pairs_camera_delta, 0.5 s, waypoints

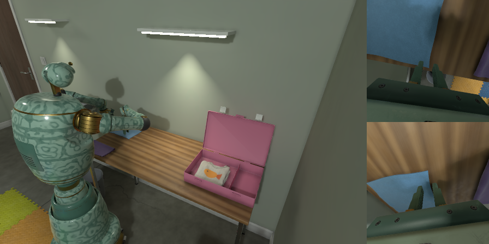R -453 79 1585, -17 77 61, -51 46 -72, 24. L -608 35 1667, 22 88 41, -51 46 -73, 24. Base. Camera 877, 1 -88 -47

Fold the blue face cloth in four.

R: position x=+1 y=+43 z=+25 rotation rx=-0.2 ry=+0.1 rz=+0.1 | L: position x=+0 y=+42 z=+25 rotation rx=+0.2 ry=+0.1 rz=+0.0 | base forward=+0 left=+0 turn_left=+0.0
